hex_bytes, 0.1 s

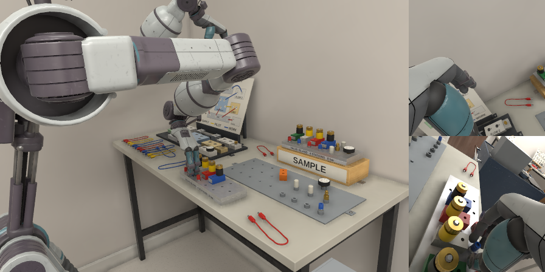R -83 469 1113, -1 100 -8, 30 -7 -95, 18, tips 21 39 153, 34 77 155, 9 77 155. L 50 46 1351, 0 100 0, -79 0 -62, 119, tips 22 14 152, 30 -130 154, 6 -130 154. Camera 1372, -2 29 96, 100 7 0

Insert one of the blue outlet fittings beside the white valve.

7FB80B75A800800800DA9800800800800800800800800800800800800800800800000800800800800800800800800800
